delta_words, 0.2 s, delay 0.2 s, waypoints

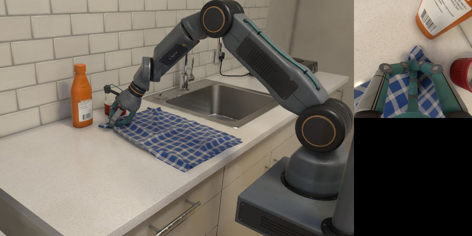R -208 482 1170, -54 84 8, 21 4 98, 0, tips 0 -10 144, 4 1 142, -6 4 144. Camera 1412, 2 36 93, 100 -5 0

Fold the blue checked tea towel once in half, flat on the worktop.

R left 11 up 10 near 15 tipaway 0t500508496i491497495m512493493
